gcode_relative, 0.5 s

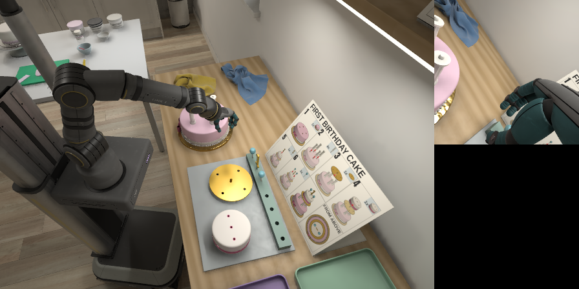R 480 188 181, 1 0 -100, 79 62 0, 35, tips 13 15 104, 18 63 105, 3 63 105. Base. Camera 560 -465 882, -11 63 -77, 99 12 -4

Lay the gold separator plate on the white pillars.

G91 G1 X21.4 Y-85.0 Z-72.9 A0.3 B3.1 C11.8 S35.6
